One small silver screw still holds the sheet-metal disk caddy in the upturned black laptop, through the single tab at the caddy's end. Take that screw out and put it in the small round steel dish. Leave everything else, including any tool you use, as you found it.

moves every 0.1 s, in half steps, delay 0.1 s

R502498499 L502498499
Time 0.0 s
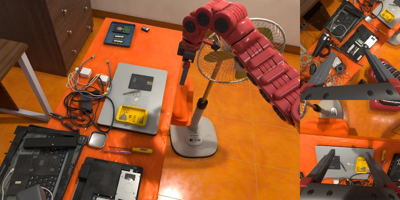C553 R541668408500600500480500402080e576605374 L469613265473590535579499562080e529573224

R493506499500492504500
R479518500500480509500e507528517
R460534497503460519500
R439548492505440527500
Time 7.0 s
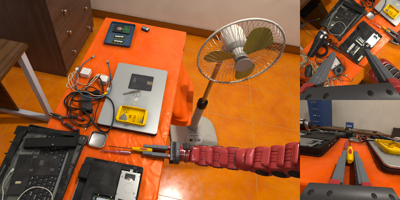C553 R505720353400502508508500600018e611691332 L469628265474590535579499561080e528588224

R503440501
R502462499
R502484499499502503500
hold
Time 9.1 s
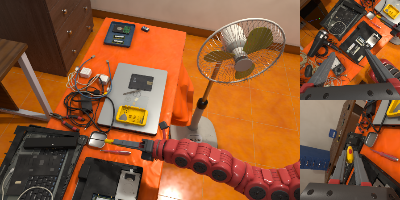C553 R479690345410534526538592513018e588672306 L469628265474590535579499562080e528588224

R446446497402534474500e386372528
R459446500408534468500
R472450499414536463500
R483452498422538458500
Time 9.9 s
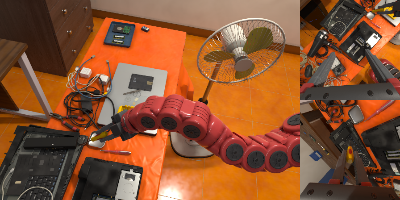C553 R468675343437578507549546426018e558636318 L469628265473590535579499562080e528588224

R550452484466542437500
R567460477472544436500e436372583
R584472470479548436500e444376565
R602494465482558437500e461396546
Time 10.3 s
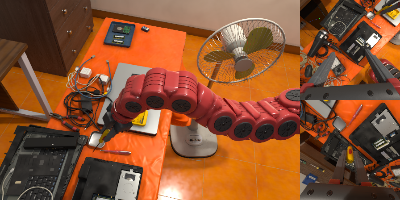C553 R474668339465594501541516410018e547618331 L469628265473590535579499562080e529588224

R617520459485570440500e474422528
R610542463487578450500e486452521
R584554470491578466500e495470516
R552556483495564482500e499486514
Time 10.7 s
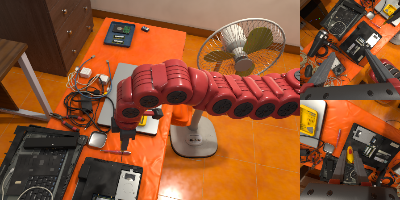C553 R490671333494600501510501400018e543605336 L469628265474590535579499562080e528588224

R528554494498542492500e497498511
R512540498e497510504
R504522500e496506502
Re497506499
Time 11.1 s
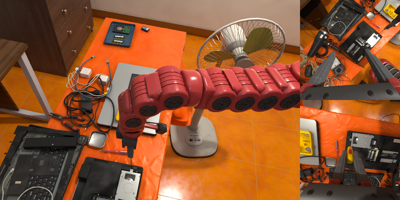C553 R494679331500600500487500401018e543603338 L469628265474590535579499562080e528588224

hold
hold
hold
hold
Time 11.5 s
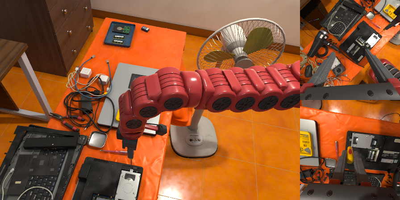C553 R495680331500600500486500401018e544604338 L469628265474590535579499561080e529588224

hold
hold
R504496500
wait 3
R503496501
hold
hold
R503500501500542500500
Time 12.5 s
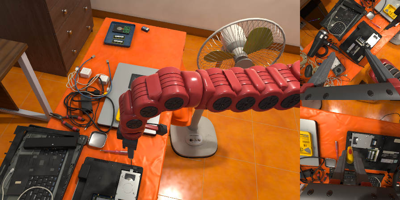C553 R495680331500600500486500401018e544604338 L469628265474590535579499561080e529588224

R506502499501584502500
R506504499501620502500e502516495
R506504499501634502500
R505504502500640500500e496500500
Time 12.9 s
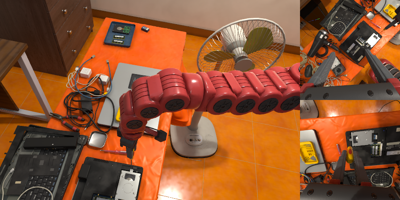C553 R495680331499600500456500410018e545606337 L469628265474590535579499561080e529588224

R504504500500642500500
R503504501500642500500e489492504
R502502499500642500500
R503500501500640500500e493498499
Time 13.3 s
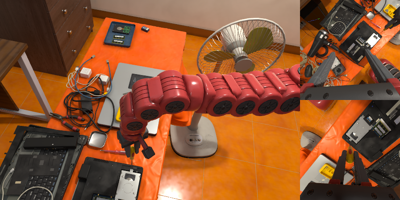C553 R495681331500600501407500463018e544607337 L469628265474590535579499562080e528588224

R503500501500634500500e493498499
R506500499501600502500
R504498500501560502500
R504498498
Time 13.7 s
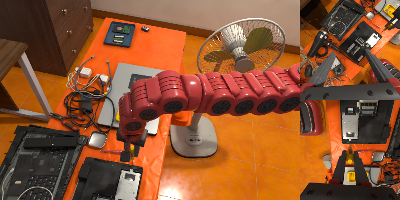C553 R495682331501600501405501532018e544606337 L469628265474590535579499561080e528588224

hold
hold
hold
R503506501
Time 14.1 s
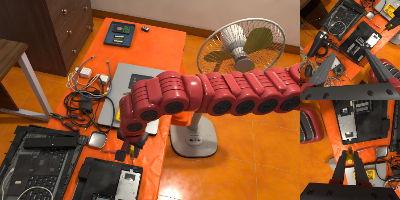C553 R495682331500600501409500542018e544606337 L469628265474590535579499561080e528588224

R502512499500492500500
R502512499500454500500
R502508499500408500500
R502508499500370500500
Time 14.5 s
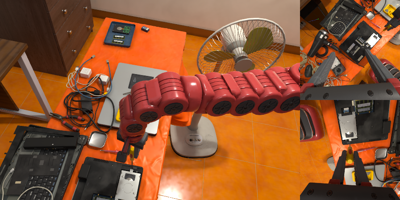C553 R495683331500600502406500533018e544606337 L470628265473590535579499561080e528588224

R503508501499350498500
R504508503499342498500
R504508503499348498500
R505508504497386499500
